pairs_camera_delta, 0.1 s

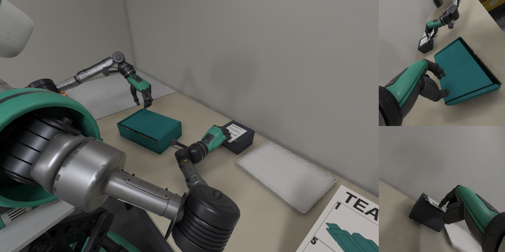R 139 46 806, 62 16 76, 42 -90 -15, 4, tips 15 33 125, 16 59 126, 6 44 75, -10 40 66, -22 39 60. L -224 -103 936, 2 82 57, -87 -27 41, 34, tips 15 -22 125, 24 -71 125, 6 -72 126, -10 -40 66, -21 -39 60. Base. Camera 576, -2 -82 -57

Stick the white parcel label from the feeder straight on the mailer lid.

R: position x=+1 y=+0 z=+0 grip=-3 thumb thumb_x=+0 thumb_y=+4 thumb_z=-1 index index_x=+1 index_y=-5 index_z=-1 middle middle_x=+0 middle_y=+0 middle_z=-1 ring ring_x=+0 ring_y=+0 ring_z=-1 little little_x=+0 little_y=+0 little_z=-1 | L: thumb thumb_x=+0 thumb_y=+0 thumb_z=+0 ring ring_x=+0 ring_y=+0 ring_z=+0 little little_x=+0 little_y=+0 little_z=+0 | base forward=+0 left=+0 turn_left=+0.0
